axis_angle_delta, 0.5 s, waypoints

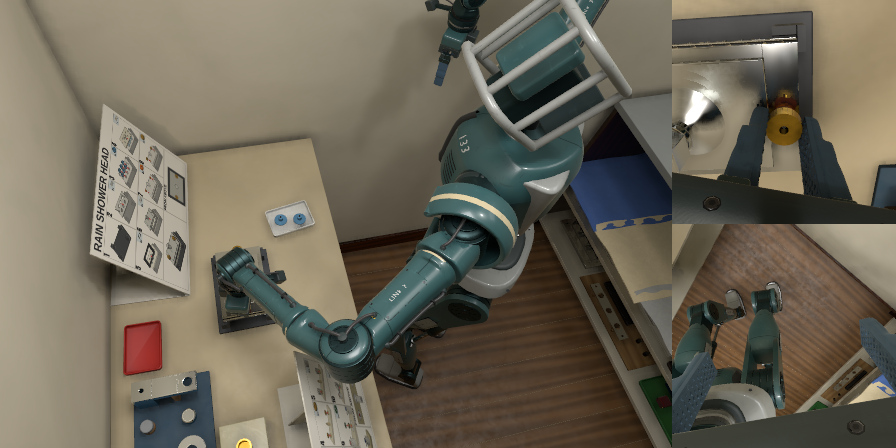R 249 -251 347, 0 0 -100, 0 -100 0, 110. L 424 451 83, 1 0 -100, -40 91 0, 25. Base. Camera 90 779 1195, 19 -48 -85, -89 -46 6

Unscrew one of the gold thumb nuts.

right position: 0.0 0.0 0.0
left position: 0.0 0.0 0.0; rotation: -0.01 0.00 1.00 62.1; gripper: 1.7
base: 0.0 0.0 0.0
